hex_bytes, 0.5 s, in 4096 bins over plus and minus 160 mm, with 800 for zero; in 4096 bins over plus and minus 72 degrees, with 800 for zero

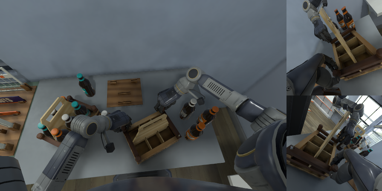R 104 665 299, -12 99 -6, -91 -13 -39, 18, tips 14 30 124, 23 60 125, 7 66 125, -10 43 56, -22 42 51. L -94 662 200, 0 100 0, -79 0 -61, 20, tips 15 -27 125, 25 -62 126, 6 -63 125, -10 -43 56, -22 -42 51. Base. Head -6 60. Camera 774, 0 87 50, 100 0 0

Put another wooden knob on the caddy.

8048177F77F87BBA0CF96800800800800800800800800800800800800800800800800800800800800800F2E800800800800800800800800800800800800800800800800800800800800
